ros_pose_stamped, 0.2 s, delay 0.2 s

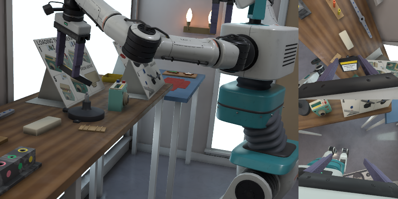R 270 -176 351, 0 0 -100, 0 -100 0, 128. L 522 452 213, 23 -11 -97, 96 -13 25, 80. Base. Camera -347 1300 430, 52 -82 -25, -83 -55 8
right_pose: {position: {x: 0.2697, y: -0.1760, z: 0.3510}, orientation: {x: 1.000, y: -0.002, z: 0.000, w: 0.001}}
right_gripper: {position: 0.1280}
left_pose: {position: {x: 0.5217, y: 0.4522, z: 0.2135}, orientation: {x: 0.750, y: 0.649, z: 0.052, w: 0.120}}
left_gripper: {position: 0.0796}
base: {forward: 0.0000, left: 0.0000, turn_left: 0.000}

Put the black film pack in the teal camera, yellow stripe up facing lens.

right_pose: {position: {x: 0.2697, y: -0.1759, z: 0.3511}, orientation: {x: 1.000, y: -0.002, z: 0.000, w: 0.000}}
left_pose: {position: {x: 0.5505, y: 0.3805, z: 0.2625}, orientation: {x: 0.808, y: 0.564, z: 0.157, w: 0.067}}
left_gripper: {position: 0.0740}
base: {forward: -0.0002, left: 0.0000, turn_left: 0.000}
